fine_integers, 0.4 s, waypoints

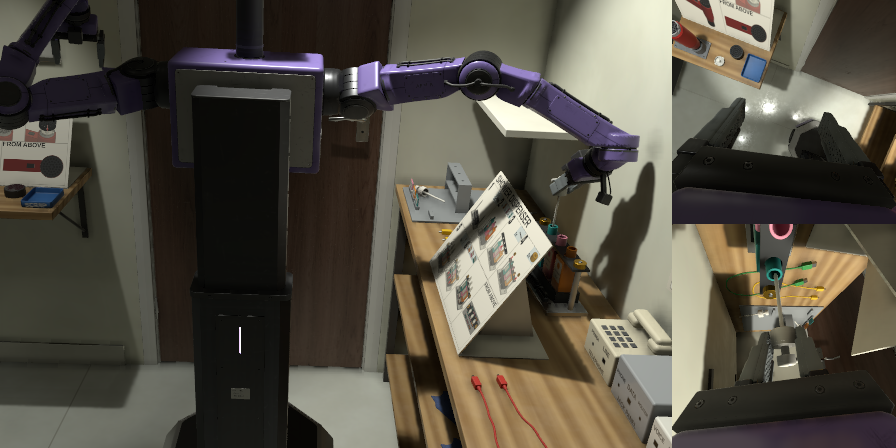R 28 -759 247, 65 25 -71, -36 93 0, 31. L 257 449 453, 41 14 -90, 19 -98 -7, 94. Base. Camera -1521 -147 828, 91 -4 -41, -2 -100 5
2764,-75933,24745,-4352,23332,1767,3052,25741,44913,45271,-29495,-2686,-6596,9400,0,0,0

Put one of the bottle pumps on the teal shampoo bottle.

2753,-75966,19258,-4351,23338,1765,0,25727,44905,45277,-29496,-2689,-6598,9400,-3,1,-3
